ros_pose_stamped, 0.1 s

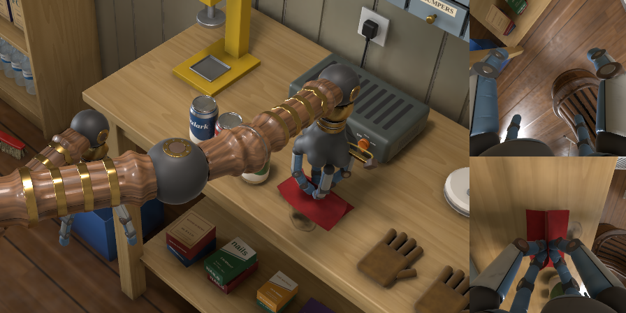R 870 -496 926, -7 -1 -100, -72 70 4, 7, tips 0 -13 179, 15 1 179, 2 14 179, -13 -1 179. L 580 -92 745, 0 0 -100, 0 -100 0, 195, tips 0 110 179, 110 0 179, 0 -110 179, -110 0 179. Camera -126 -1095 2199, 53 45 -72, 67 -74 4
right_pose: {position: {x: 0.8700, y: -0.4961, z: 0.9262}, orientation: {x: 0.390, y: -0.920, z: -0.009, w: 0.032}}
right_gripper: {position: 0.0075}
right_thumb: {thumb_x: 0.0000, thumb_y: -0.0135, thumb_z: 0.1787}
right_index: {index_x: 0.0146, index_y: 0.0009, index_z: 0.1794}
right_middle: {middle_x: 0.0016, middle_y: 0.0136, middle_z: 0.1790}
right_ring: {ring_x: -0.0128, ring_y: -0.0007, ring_z: 0.1790}
left_pose: {position: {x: 0.5801, y: -0.0919, z: 0.7449}, orientation: {x: -1.000, y: 0.000, z: 0.001, w: 0.001}}
left_gripper: {position: 0.1954}
left_thumb: {thumb_x: 0.0000, thumb_y: 0.1097, thumb_z: 0.1788}
left_index: {index_x: 0.1098, index_y: 0.0000, index_z: 0.1788}
left_middle: {middle_x: 0.0000, middle_y: -0.1098, middle_z: 0.1788}
left_ring: {ring_x: -0.1098, ring_y: 0.0000, ring_z: 0.1788}

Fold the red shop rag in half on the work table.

right_pose: {position: {x: 0.8703, y: -0.4957, z: 0.9263}, orientation: {x: 0.390, y: -0.920, z: -0.009, w: 0.032}}
right_gripper: {position: 0.0000}
right_thumb: {thumb_x: 0.0000, thumb_y: -0.0125, thumb_z: 0.1782}
right_index: {index_x: 0.0111, index_y: 0.0003, index_z: 0.1777}
right_middle: {middle_x: 0.0004, middle_y: 0.0105, middle_z: 0.1774}
right_ring: {ring_x: -0.0108, ring_y: 0.0006, ring_z: 0.1776}
left_pose: {position: {x: 0.5802, y: -0.0917, z: 0.7448}, orientation: {x: -1.000, y: 0.000, z: 0.001, w: 0.001}}
